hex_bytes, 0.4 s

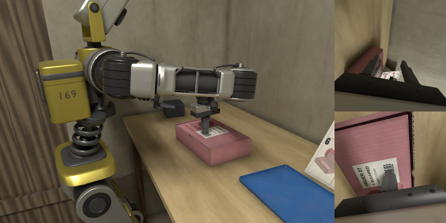R 136 392 886, 0 100 0, -90 0 -44, 0. L 18 317 1106, 96 28 2, 28 -96 0, 60. Base. Camera 477, -2 32 95, 100 5 0

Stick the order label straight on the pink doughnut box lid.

80880979980D804803FFF800800800800800800746800800800
